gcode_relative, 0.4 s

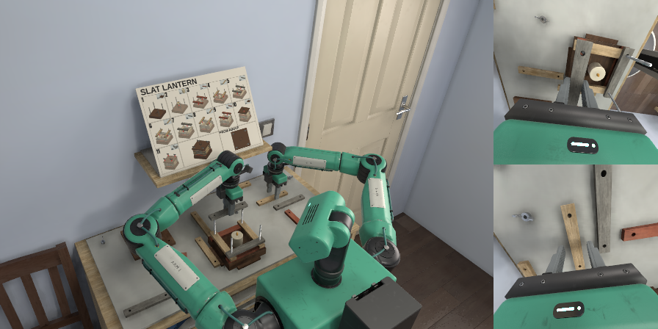R 648 -281 46, 0 0 -100, -100 0 0, 44. L 545 5 160, 0 1 -100, -100 0 0, 23. Base. Camera -385 572 1139, 67 -46 -58, -54 -84 4

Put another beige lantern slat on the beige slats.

T1 G91 G1 X-0.4 Y0.6 Z-5.2
T2 G91 G1 X0.4 Y-0.1 Z-6.1 A0.0 B0.0 C0.0 S0.0
